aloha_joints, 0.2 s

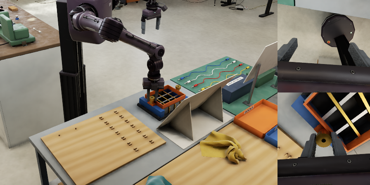R joints 102 42 -128 98 -60 5 -145, 480 -240 92, 0 0 -100, 94 34 0, 31. L joints 142 22 -111 114 -70 43 151, 386 48 378, 0 1 -100, -51 -86 -1, 110. Torso joints 842. Base. Camera 722 -1591 962, -20 83 -52, 97 26 5
[2.470, 0.377, -1.937, 1.990, -1.221, 0.748, 2.627, 1.00, 1.783, 0.731, -2.233, 1.704, -1.041, 0.087, -2.539, 0.28, 0.842, 0.000, 0.000, 0.000]

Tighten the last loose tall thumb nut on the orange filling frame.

[2.470, 0.376, -1.938, 1.989, -1.221, 0.748, 2.626, 1.00, 1.769, 0.737, -2.212, 1.700, -1.053, 0.080, -2.437, 0.00, 0.842, 0.000, 0.000, 0.000]
